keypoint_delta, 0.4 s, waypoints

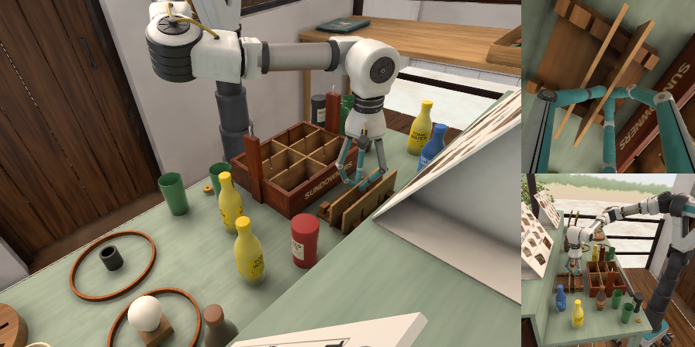R 191 494 582, 0 100 0, -66 0 75, 1, tips 0 -9 199, 4 4 198, -3 4 199. Base. Camera 566, -6 60 80, 100 9 0

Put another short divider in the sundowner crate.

R500496500535499461466499539t500533485i465478478m537476476 B500500500
